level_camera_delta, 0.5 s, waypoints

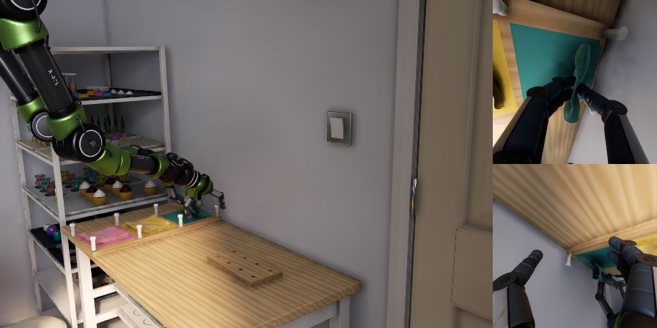R -153 506 1611, 12 85 52, -98 18 -8, 99, tips 0 -59 146, 12 58 147, -12 58 147. L -247 520 1784, 34 91 26, 66 -42 62, 0, tips 0 9 147, 12 -6 148, -12 -7 148. Base. Camera 1383, -1 21 98, 100 3 0

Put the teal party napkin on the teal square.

R500500500500500500501t500500500i500500500m500500500 L489517489498501502500t500483492i500513494m500513494 B500500500
